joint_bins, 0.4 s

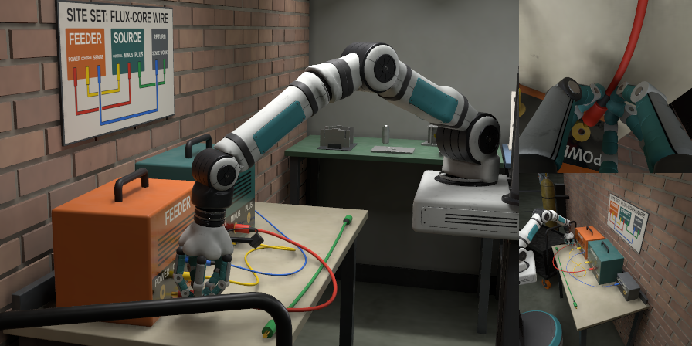R joints -49 55 66 -7 53 -14, 540 514 851, 13 1 -99, 40 92 6, 10, tips 0 -14 146, 14 2 144, 5 7 142, -2 16 144, -12 -14 144. Torso joints 647. Base. Camera 58 1760 1359, 27 -94 -20, -96 -28 1

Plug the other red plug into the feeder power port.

129 130 124 128 130 126 35 128 128 128 128 128 128 128 128 128 128 128 128 128 128 128 128 128 128 128
